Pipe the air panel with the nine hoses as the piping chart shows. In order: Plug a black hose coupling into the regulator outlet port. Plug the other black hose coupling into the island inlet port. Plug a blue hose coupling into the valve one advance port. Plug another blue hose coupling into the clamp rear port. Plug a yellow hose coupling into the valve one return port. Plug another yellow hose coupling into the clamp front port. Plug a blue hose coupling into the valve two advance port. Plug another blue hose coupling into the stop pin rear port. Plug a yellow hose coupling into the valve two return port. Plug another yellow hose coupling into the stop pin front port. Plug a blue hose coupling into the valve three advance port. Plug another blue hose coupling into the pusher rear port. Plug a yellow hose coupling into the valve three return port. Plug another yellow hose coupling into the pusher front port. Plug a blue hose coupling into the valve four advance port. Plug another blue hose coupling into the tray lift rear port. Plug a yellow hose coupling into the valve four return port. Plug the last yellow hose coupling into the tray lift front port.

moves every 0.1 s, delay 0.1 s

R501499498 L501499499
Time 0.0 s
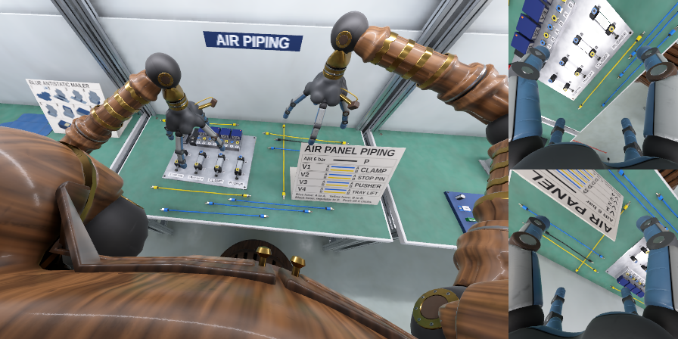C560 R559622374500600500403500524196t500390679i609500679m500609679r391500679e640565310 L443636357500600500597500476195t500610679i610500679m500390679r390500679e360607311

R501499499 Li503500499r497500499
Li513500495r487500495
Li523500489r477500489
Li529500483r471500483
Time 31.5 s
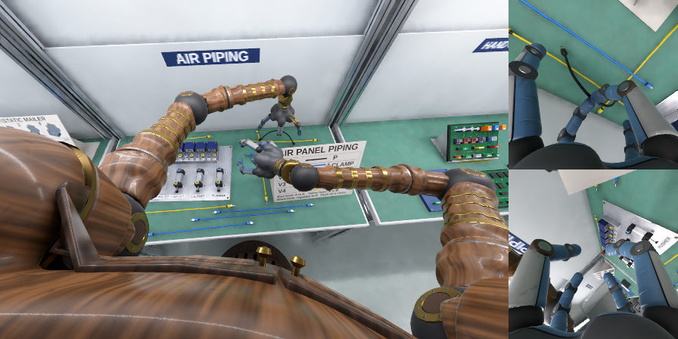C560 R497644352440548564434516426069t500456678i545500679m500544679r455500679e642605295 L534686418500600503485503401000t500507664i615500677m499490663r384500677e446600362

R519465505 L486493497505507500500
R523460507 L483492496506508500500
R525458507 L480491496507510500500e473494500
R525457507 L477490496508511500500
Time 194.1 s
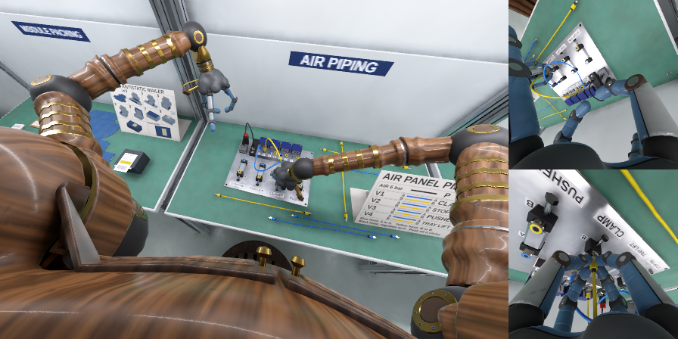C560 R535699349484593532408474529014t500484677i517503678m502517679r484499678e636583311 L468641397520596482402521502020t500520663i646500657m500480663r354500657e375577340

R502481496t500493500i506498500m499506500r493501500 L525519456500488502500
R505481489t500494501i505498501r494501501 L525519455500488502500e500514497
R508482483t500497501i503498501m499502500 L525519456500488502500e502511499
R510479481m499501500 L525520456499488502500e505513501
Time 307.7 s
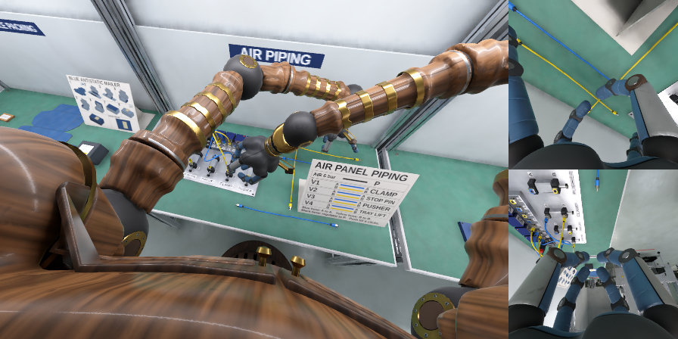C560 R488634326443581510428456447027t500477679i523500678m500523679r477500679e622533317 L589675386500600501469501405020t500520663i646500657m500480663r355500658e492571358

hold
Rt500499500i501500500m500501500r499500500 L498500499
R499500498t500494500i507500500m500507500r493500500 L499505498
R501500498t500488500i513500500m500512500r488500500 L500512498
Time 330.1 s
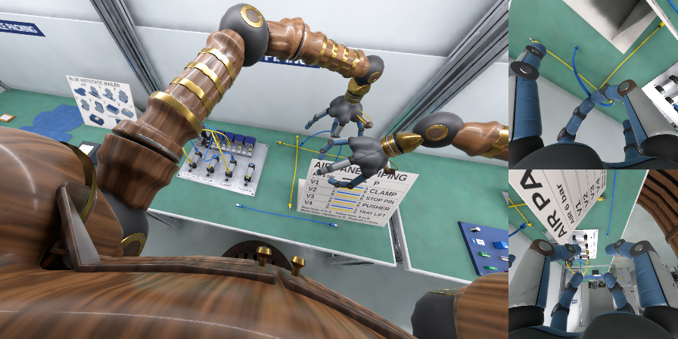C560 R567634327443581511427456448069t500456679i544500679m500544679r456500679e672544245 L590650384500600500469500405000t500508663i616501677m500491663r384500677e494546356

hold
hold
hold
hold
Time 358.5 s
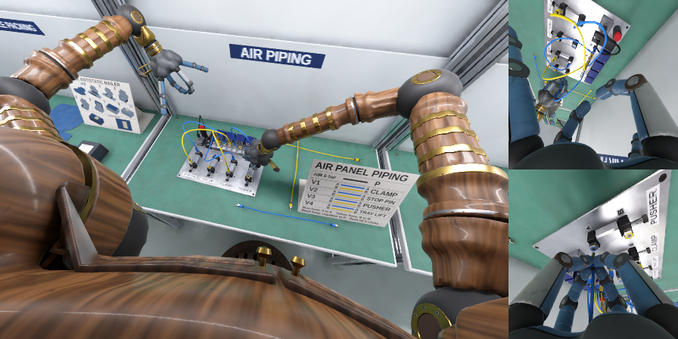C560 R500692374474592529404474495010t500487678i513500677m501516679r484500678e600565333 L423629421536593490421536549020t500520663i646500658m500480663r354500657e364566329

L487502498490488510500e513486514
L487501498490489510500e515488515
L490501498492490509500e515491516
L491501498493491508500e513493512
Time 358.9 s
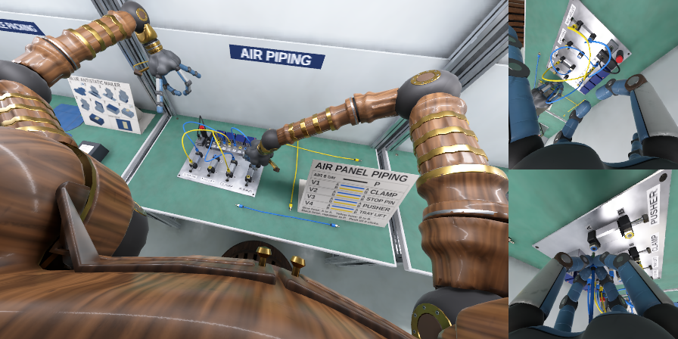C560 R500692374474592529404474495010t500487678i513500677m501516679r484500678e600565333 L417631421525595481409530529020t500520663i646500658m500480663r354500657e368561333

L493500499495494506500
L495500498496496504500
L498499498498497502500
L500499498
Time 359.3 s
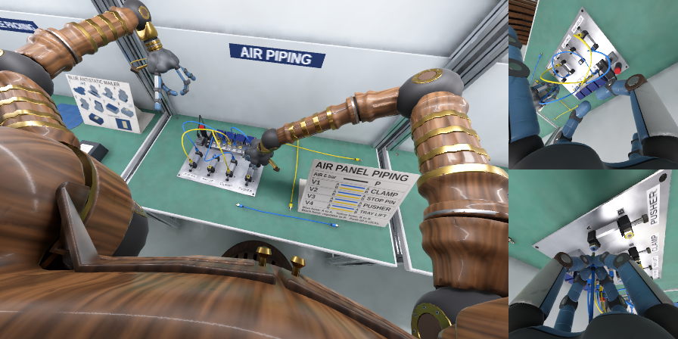C560 R500692374474592529404474495010t500487678i513500677m501516679r484500678e600565333 L414631421521595477406526520020t500520663i646500658m500480663r354500657e370558335

Rm496475484r520506488
hold
hold
R500502499
R500505499499500501500
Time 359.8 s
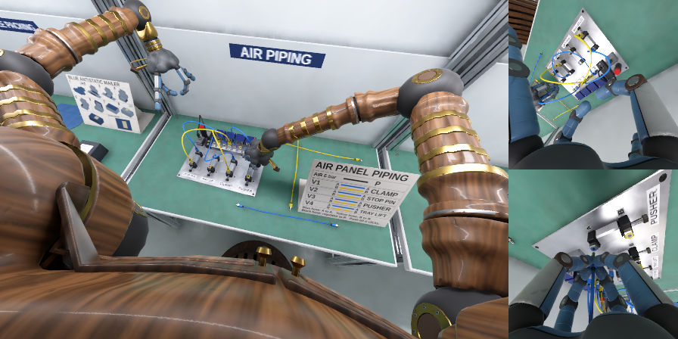C560 R499692374474592529404474495010t500487678i513500677m501516679r484500678e600565333 L414631421521595477405526520020t500520663i646500658m500480663r354500657e370558336

R500507499
R501507499
R501506498
R501505498
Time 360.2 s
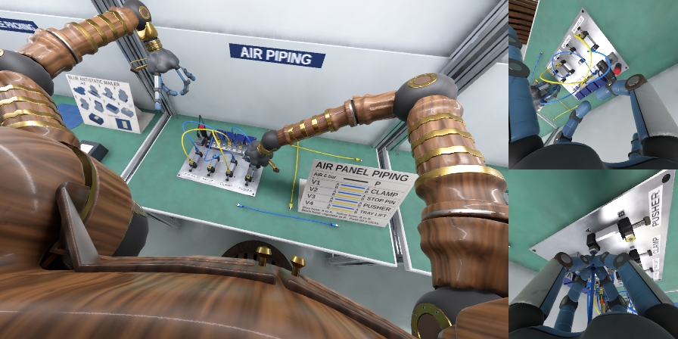C560 R499695374473592528404473495010t500487678i513500677m500516679r484500678e600568333 L414631421521595477405526520020t500520663i646500658m500480663r354500657e370558335

R501503499
hold
hold
hold
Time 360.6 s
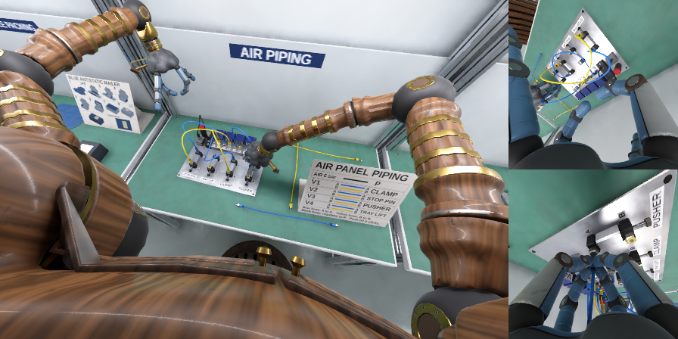C560 R499696374473592528404473495010t500487678i513500677m500516679r484500678e600569333 L414631421521595477405526520020t500520663i646500658m500480663r354500657e370558336

R501506499
R501511498t500522486i474497482m496465474r530506479
R500515498t500526482i469497477m497459468r536505473
R501517498i466500473m500460469r537500471
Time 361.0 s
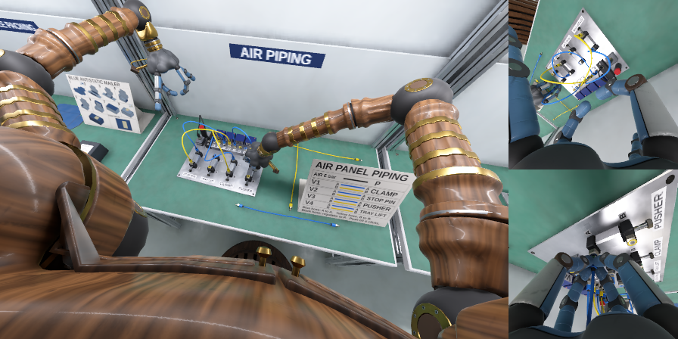C560 R499698374473592529404473495009t500488678i512501677m500516679r484501678e600571333 L414630421521595477405526520020t500520663i646500658m500480663r354500657e370559336

R500514499t500525482
R500511499
R500506499e493503502
R500501499e494499502
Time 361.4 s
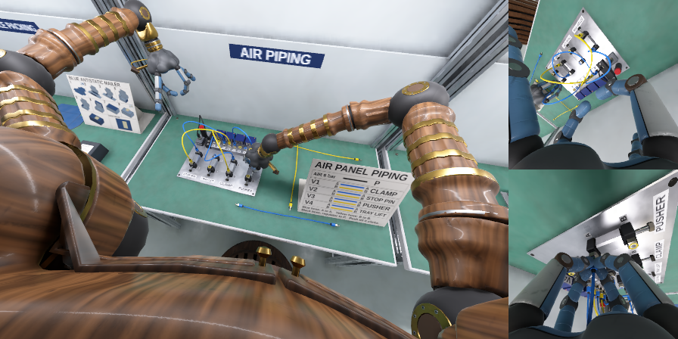C560 R499699374473592529404473495007t500489676i511502676m502516679r484501678e599572334 L414631421521595477405526520020t500520663i646500658m500480663r354500657e370559337

R499501499e497499501
hold
hold
L501498498
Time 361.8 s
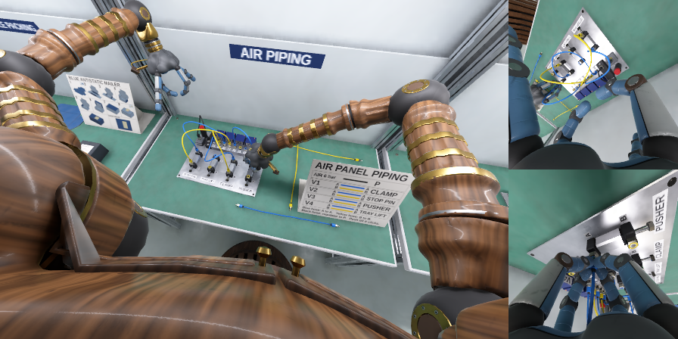C560 R500699374473592528404473495007t500489676i511502676m502516679r484501678e599571333 L414631421521595477405526520020t500520663i646500658m500480663r354500657e370559336

R499501499t500518488i474498482m498469479r529499480 L502498498
Rt500506496i491499495m499489494r511500494 L508496497
Rt500499500i501500500m500501500r499500500 L515494496500500501500
Rt500499500 L524490493501501501500
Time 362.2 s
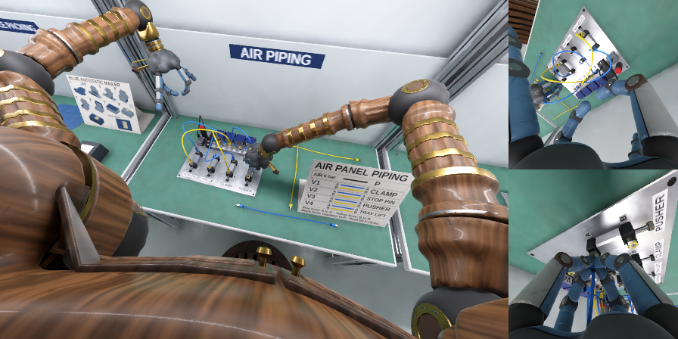C560 R500699374473592528404474495010t500487677i513502676m502517679r483501678e599571333 L417630420521595477405525520020t500520663i646500658m500480663r354500657e370558336

R500501499t500499500i501500500m500502500r499500500 L531486491502501501500
R500496499t500498499i502500499m500502499r498500499 L539483490502500501500e509491508
R500490498t500494500i506500500m499506499r495500499 L546482488501500501500e513486510
R502485497t500492501i509499502r494500500 L548483487502501502500e515488512
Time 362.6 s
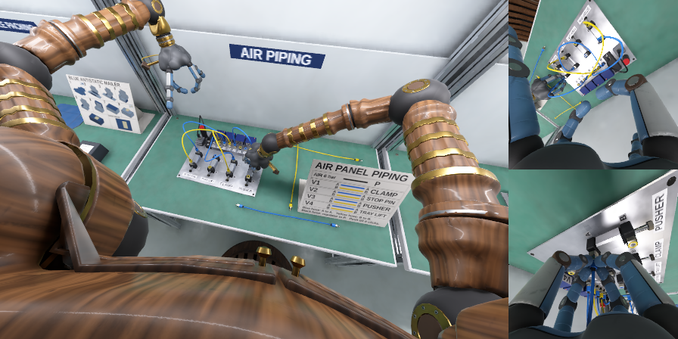C560 R499697374473592528404473495016t500484677i515502676m502520678r481501678e600570333 L434623416519596479405523521020t500520663i646500658m500480663r354500657e373553337

R506482493t500493502i508498503m498504501r496500501 L547487487e516493513
R511482488i504498502 L546494488502500501500e516497513
R516484483m499500500 L545503488502500501500e517502514
R520482480r500499500 L544512488502501501500e518507515
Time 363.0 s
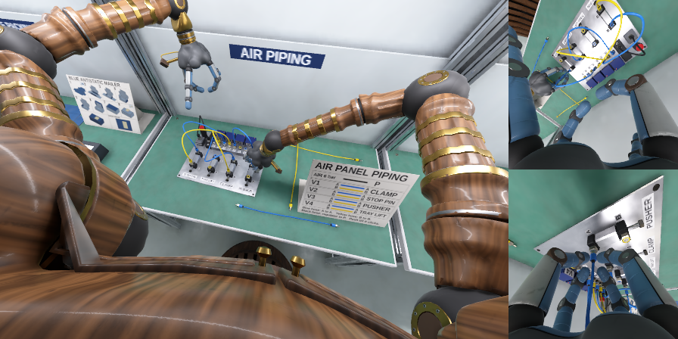C560 R504690369473592529404473495027t500477679i523500678m500524679r477501679e605564331 L454621412515597482404519522020t500520663i646500658m500480663r354500657e378550342

R521478478 L543519488502501501500e520509516
R516469482 L542525489e521511516
R511460488i501500500 L542529489502500501500
R505453494e505457492 L541531488502501501500
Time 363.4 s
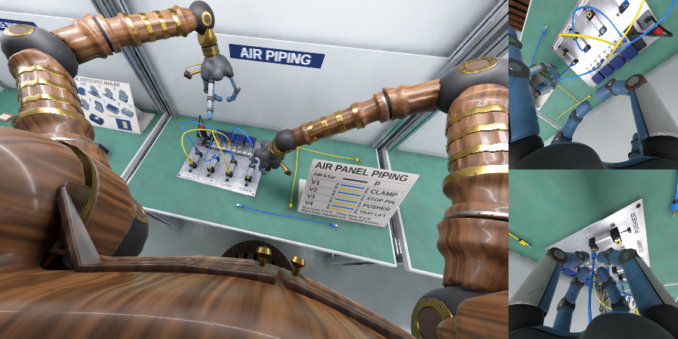C560 R511677362473592529404473495027t500477679i523500678m500523679r477500679e614552326 L472632408513598484404516524020t500520663i646500658m500480663r354500657e386554349

R502448497e501452491 L541531489503501501500
R500446498 L540530489503500501500
R500446497e511470486 L541530488503500501500
R506451492500496502500e527489480 L542531488502501501500
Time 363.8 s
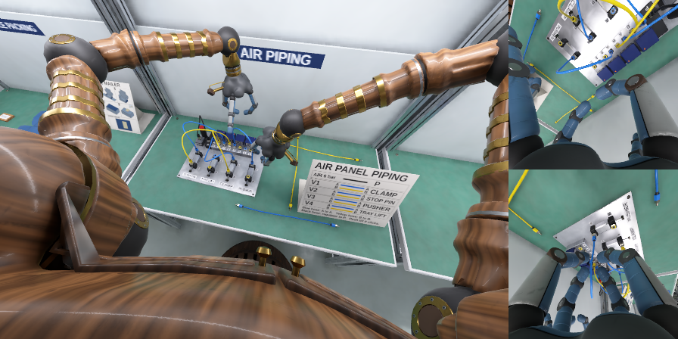C560 R511654361473592529404473495027t500477679i523500678m500523679r477500679e617534321 L490647404511599487404513525020t500520663i646500658m500480663r354500657e397561355

R514456486500492503500e540495473 L542530489502501501500
R523462478501488505500e543491465 L542530489503500502500
R528467471502485507500e546485456 L542530489503500502500
R530469468502483508500 L541530488503501501500
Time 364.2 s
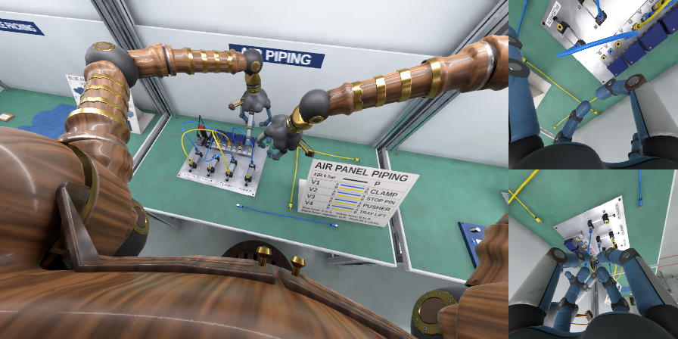C560 R520636353463589525408467479027t500477679i523500678m500523679r477500679e635528305 L508661400507599490404510526020t500520663i646500658m500480663r354500657e412568361

R531470467501482508500 L540530489503501501500e540516510
R530471468501483508500 L539530489503500501500
R528472470501484507500 L539529490503500501500
R523477475501486506500 L539530490502500501500e542520504
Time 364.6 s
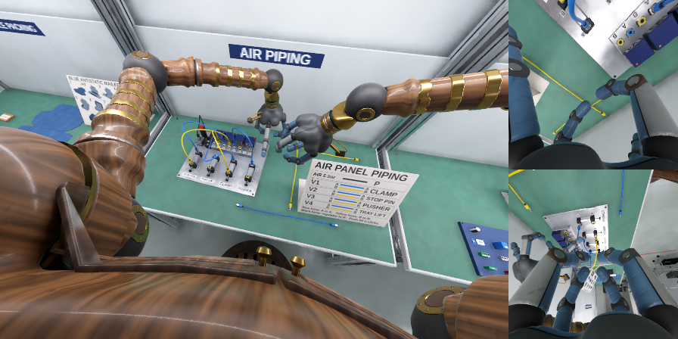C560 R533623339449584516420459456027t500477679i524500678m500523679r477500679e655528282 L526675397505600493404507527020t500520663i646500658m500480663r354500657e428575366

R517482482501489505500 L540531490502500501500e544519502
R508490490500493503500 L540531490503501501500e546519500
L539531489503501501500e545521497
L538530490503500501500e547521495
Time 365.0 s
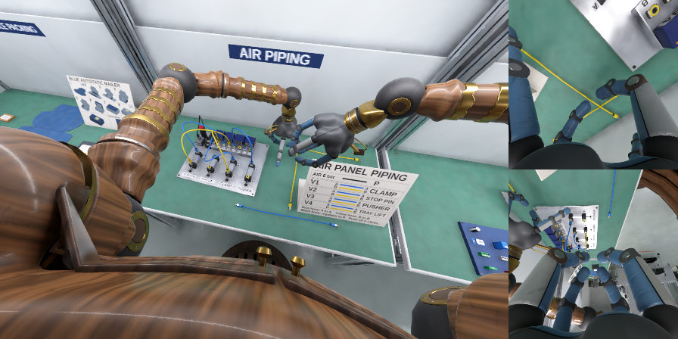C560 R537619334443582511427456448027t500477679i524500678m500523679r477500679e662535272 L544689393502600496404503528020t500520663i646500658m500480663r354500657e448583366

L538530490503500501500e547520492
L534526490e542519491
L528521492503501500500e536516491
R499499499 L521516494e528512492
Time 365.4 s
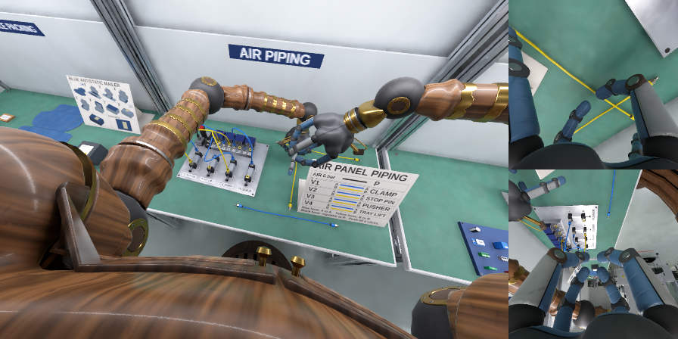C560 R537619334443582511427456448027t500477679i524500678m500523679r477500679e662535272 L559701389500600498404501529020t500520663i646500658m500480663r354500657e466591363

L514511496502500500500
L506505498
L501501499
hold
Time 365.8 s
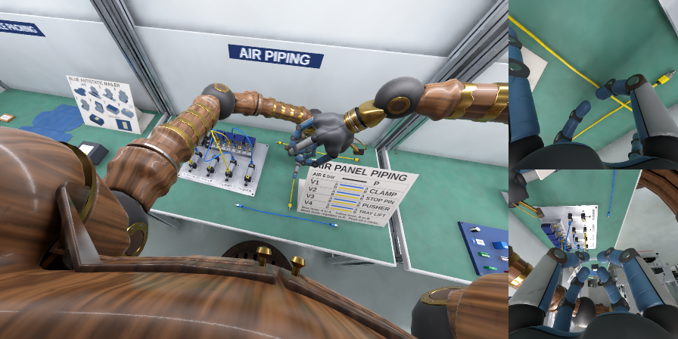C560 R537619334443582511427456448027t500477679i524500678m500523679r477500679e662535273 L563705389500600500404500529020t500520663i646500658m500480663r354500657e471593361

hold
hold
hold
R498500499 L498499499
R496500500 L497498500
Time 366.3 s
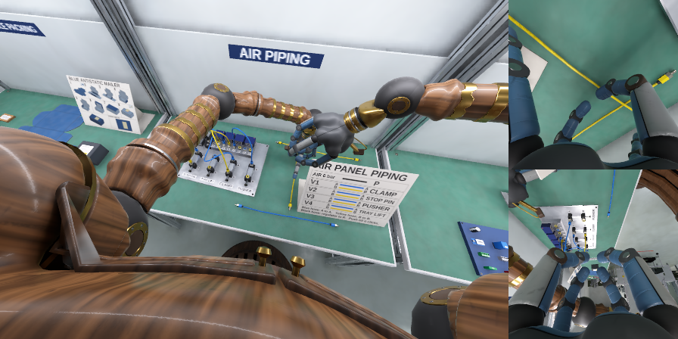C560 R537619334443582511427456448027t500477679i524500678m500523679r477500679e662535273 L563705388500600500404500529020t500520663i646500658m500480663r354500657e471593361

hold
L498499500
hold
hold
L499514499
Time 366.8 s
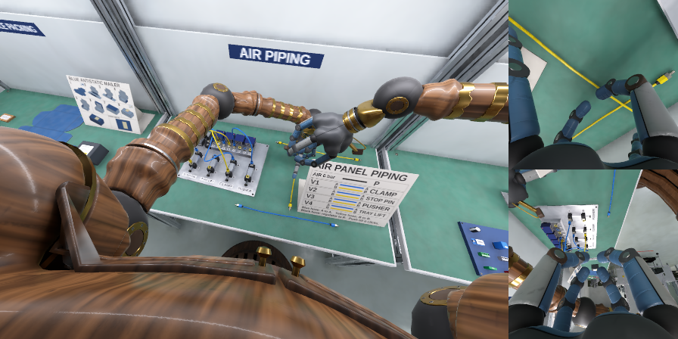C560 R537619334443582511427456448027t500477679i524500678m500523679r477500679e662535273 L563705389500600500404500529020t500520663i646500658m500480663r354500657e471593361

L498528500
L498528499
L499521499
L498516499e509510495
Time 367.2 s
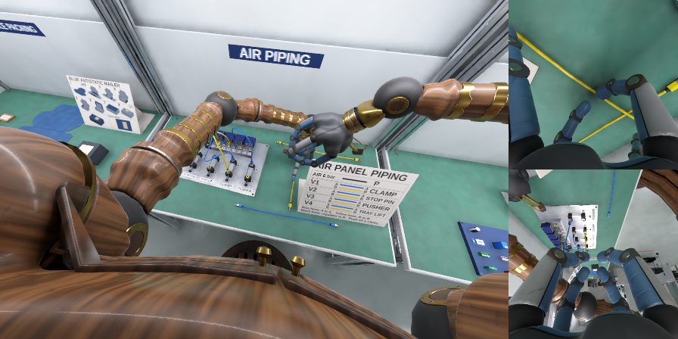C560 R537619334443582511427456448027t500477679i524500678m500523679r477500679e662535273 L563715389500600499404500529020t500520663i646500658m500480663r354500657e473600358

L498512499
L499506499
hold
hold
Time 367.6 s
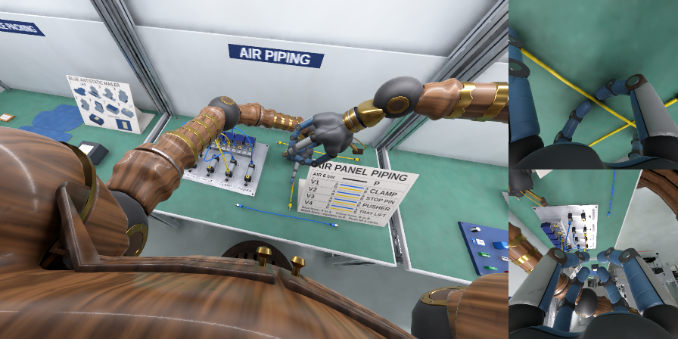C560 R537619334443582511427456448027t500477679i524500678m500523679r477500679e662535273 L563719389500600500404500529020t500520663i646500658m500480663r354500657e475601358

hold
Lt500495500m500505500
hold
hold
Lt500495500m500505500
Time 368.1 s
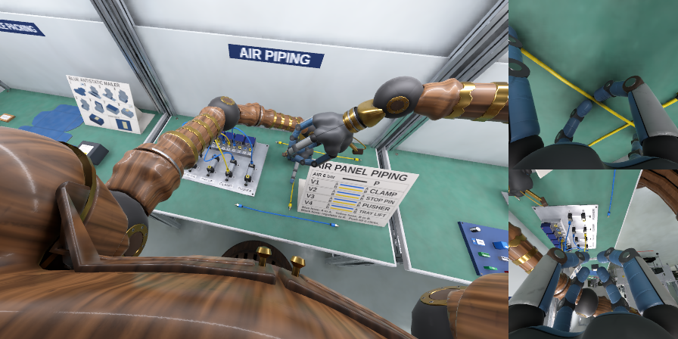C560 R537619334443582511427456448027t500477679i524500678m500523679r477500679e662535273 L563719389500600500404500529011t500515662i646500658m500484662r354500657e474601358

hold
Lt500496500m500504500
Lt500496500m500504500
Lt500496500m500504500
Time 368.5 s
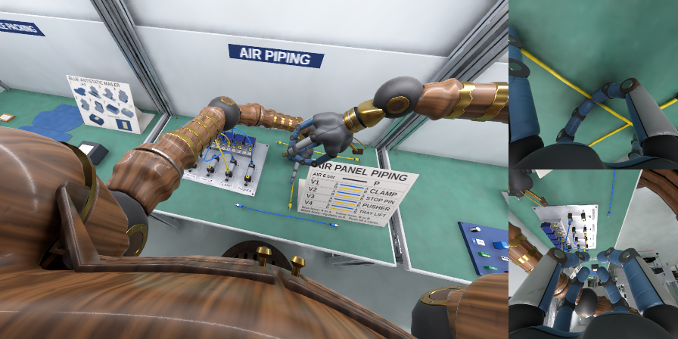C560 R537619334443582511427456448027t500477679i524500678m500523679r477500679e662535273 L563719389500600500404500529002t500510663i646500658m500489663r354500657e474601358

Lt500495500m500505500
Lt500497500m500506500
Lt500493494i498500501m500511492r503500503
Lt500486487i495500504m500521481r507500506
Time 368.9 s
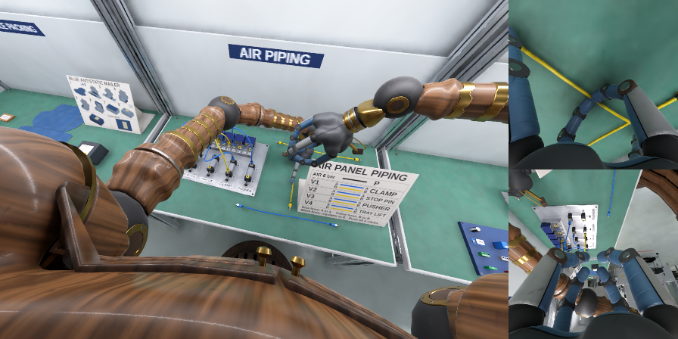C560 R537619334443582511427456448027t500477679i524500678m500523679r477500679e662535273 L563719389500600500404500529000t500509664i645500658m500491664r354500658e474601358

Lt500480482i492500506m500528472
Li492500506m500527475r508500506
Li492500506r508500506
Li492500506m500528473r508500506
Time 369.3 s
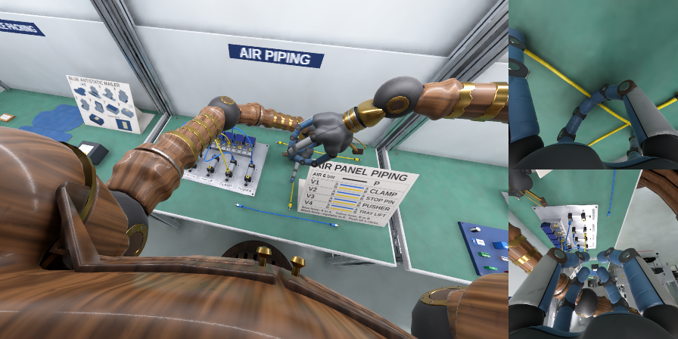C560 R537619334443582511427456448027t500477679i524500678m500523679r477500679e662535273 L563719389500600500404500529000t500507663i639500663m500490664r362500664e474601358

R499500499 Li492500506r508500505
Li492500505r508500505
Li492500505r508500505
Li492500505r508500505
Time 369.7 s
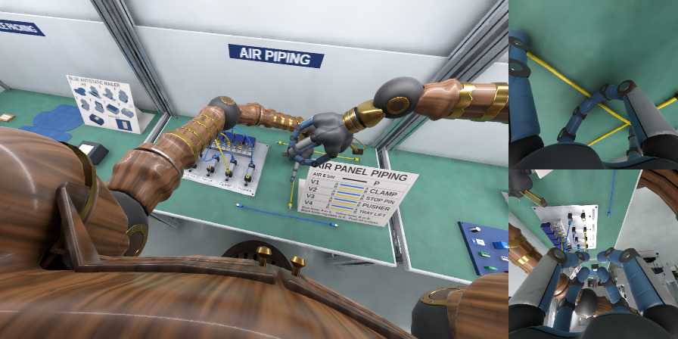C560 R537619334443582511427456448027t500477679i524500678m500523679r477500679e662536273 L563719389500600500404500529000t500507664i635500666m500490664r365500666e474601358

Li492500505r508500505
hold
Li492500505r508500505
Li492500505r508500505
hold
Li492500505
Lr508500505
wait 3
L499499499
L499495499i492500505
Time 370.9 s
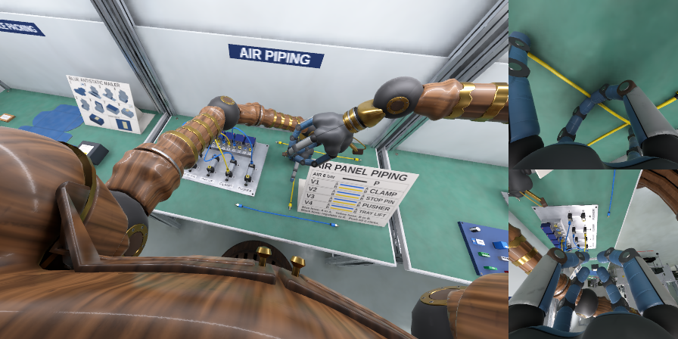C560 R537619334443582511427456448027t500477679i524500678m500523679r477500679e662536273 L563719389500600500404500529000t500507664i633500667m500490664r367500667e474601358

L498486499i492500505r508500505
L499473499i492500505r508500505
L499459499i492500504r509500505e494476509
L498450499i492500504r508500504e493471510
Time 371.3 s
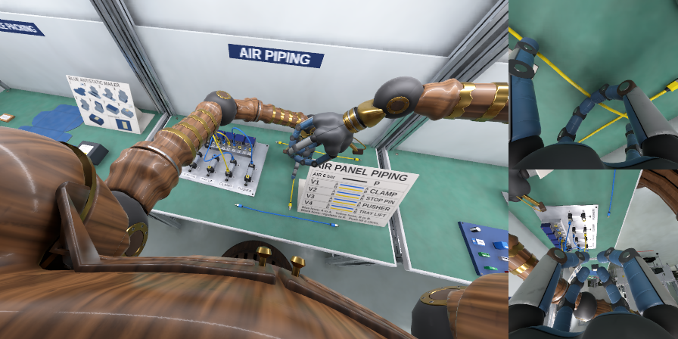C560 R537619334443582511427456448027t500477679i524500678m500523679r477500679e662535273 L563708389500600500404500529000t500507664i622500673m500490664r378500674e471594361

L499446499i493500504e493472509
L499445499r504500502e495471508
L499445500r502500501e494473506
L499445500e495473505
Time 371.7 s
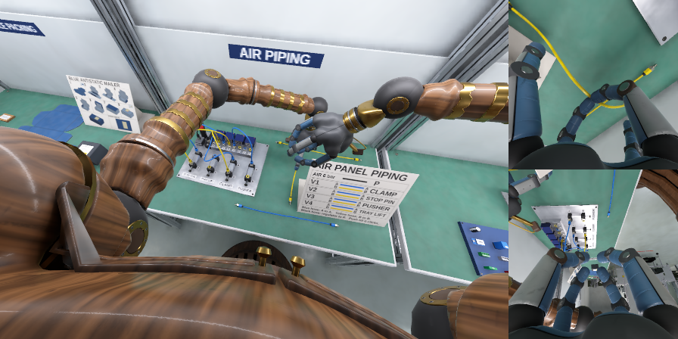C560 R537619334443582511427456448027t500477679i524500678m500523679r477500679e662536273 L563684389500600501404500529000t500507664i616500677m500490664r384500677e466581365

L499448499e497473504
L500453498e498477502
L499461499e499481501
L499469500e501485501
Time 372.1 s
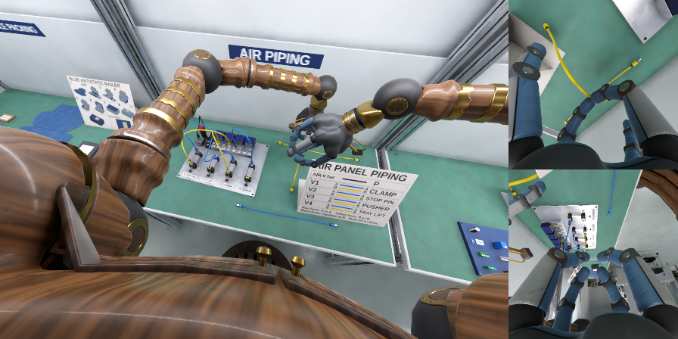C560 R537620334443582511427456448027t500477679i524500678m500523679r477500679e662536273 L563666389500600500404500529000t500507664i616500677m500490664r384500677e463573366

Re499504501 L499474500e502489500
L499474499e501490500
L499476499e502490500
L498484498e504495500
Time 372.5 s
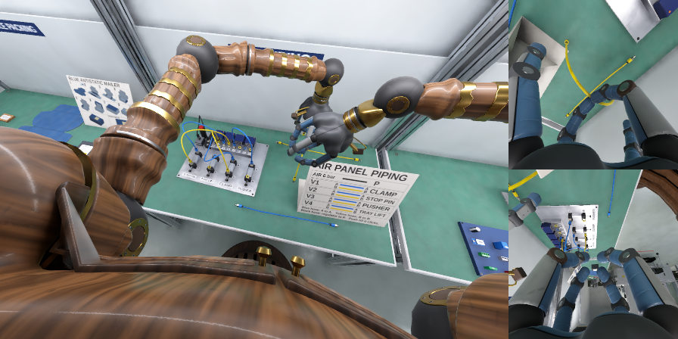C560 R537619334443582511427456448027t500477679i524500678m500523679r477500679e662535273 L563654389500600500404500529000t500507664i616500677m500490664r384500677e462564367

L499489499e503497500
Le504500499
hold
hold
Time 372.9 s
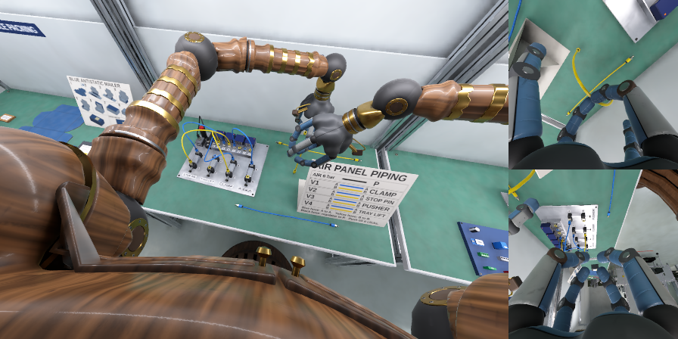C560 R537619334443582511427456448027t500477679i524500678m500523679r477500679e662535273 L563650389500600500404500529000t500507664i616500677m500490664r384500677e462562367

hold
L498499499
hold
hold
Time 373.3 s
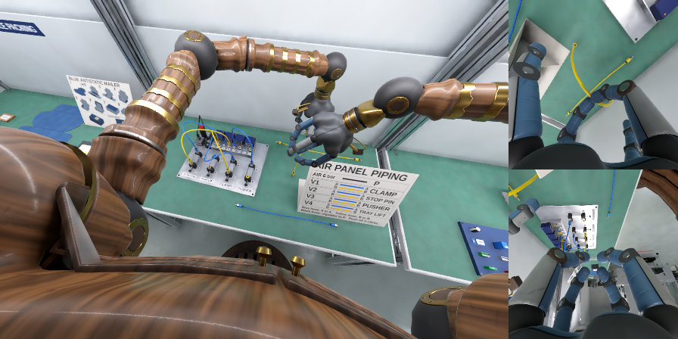C560 R537619334443582511427456448027t500477679i524500678m500523679r477500679e662535273 L563650389500600500404500529000t500507664i616500677m500490664r384500677e462562367

hold
hold
hold
hold
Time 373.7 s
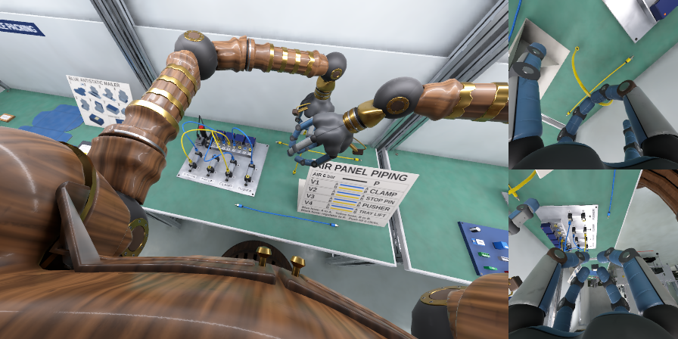C560 R537619334443582511427456448027t500477679i524500678m500523679r477500679e662535273 L563650389500600500404500529000t500507664i616500677m500490664r384500677e462562367

hold
hold
hold
hold
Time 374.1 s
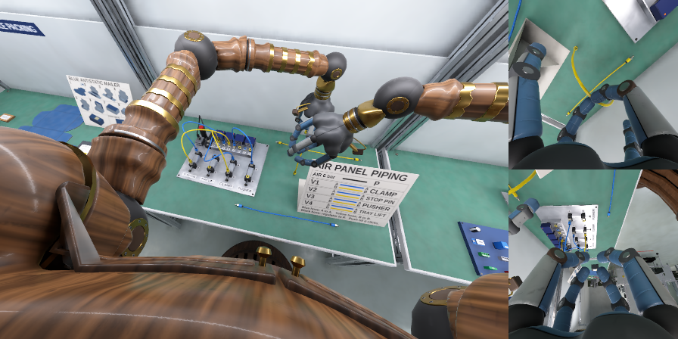C560 R537619334443582511427456448027t500477679i524500678m500523679r477500679e662535273 L563650389500600500404500529000t500507664i616500677m500490664r384500677e462562367

hold
hold
hold
hold
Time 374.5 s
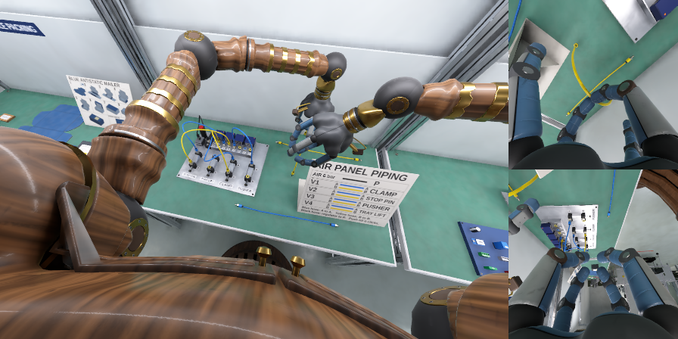C560 R537619334443582511427456448027t500477679i524500678m500523679r477500679e662535273 L563650389500600500404500529000t500507664i616500677m500490664r384500677e462562367

hold
hold
hold
hold
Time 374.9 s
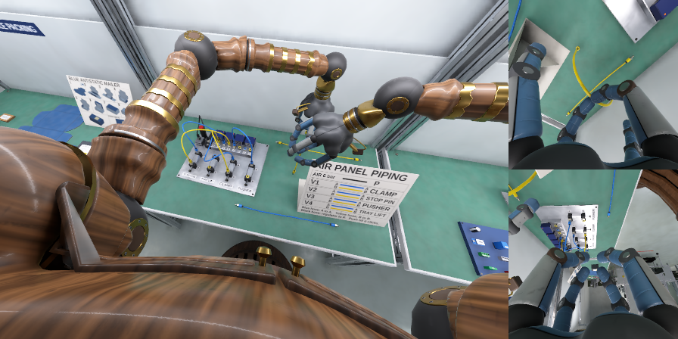C560 R537619334443582511427456448027t500477679i524500678m500523679r477500679e662535273 L563650389500600500404500529000t500507664i616500677m500490664r384500677e462562367

hold
hold
hold
hold
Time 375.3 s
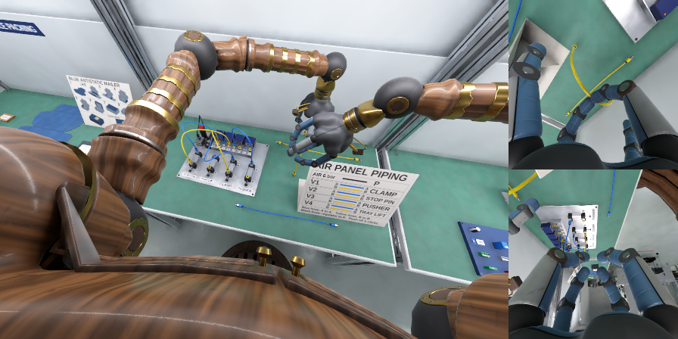C560 R537619334443582511427456448027t500477679i524500678m500523679r477500679e662535273 L563650389500600500404500529000t500507664i616500677m500490664r384500677e462562367

hold
hold
hold
hold
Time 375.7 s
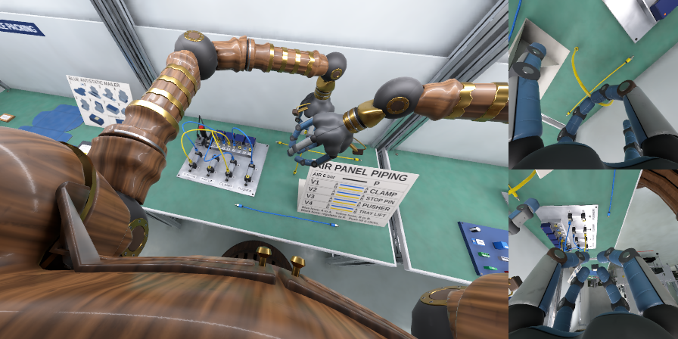C560 R537619334443582511427456448027t500477679i524500678m500523679r477500679e662535273 L563650389500600500404500529000t500507664i616500677m500490664r384500677e462562367

hold
hold
hold
hold
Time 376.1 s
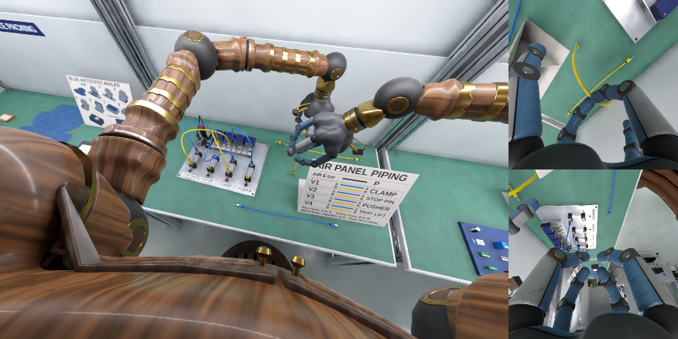C560 R537619334443582511427456448027t500477679i524500678m500523679r477500679e662535273 L563650389500600500404500529000t500507664i616500677m500490664r384500677e462562367

hold
hold
hold
hold
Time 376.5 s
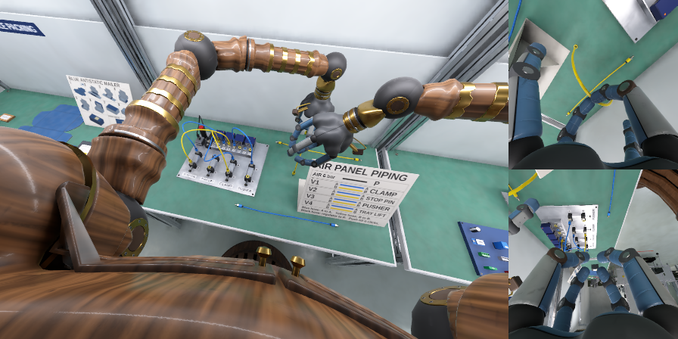C560 R537619334443582511427456448027t500477679i524500678m500523679r477500679e662535273 L563650389500600500404500529000t500507664i616500677m500490664r384500677e462562367

hold
hold
hold
hold
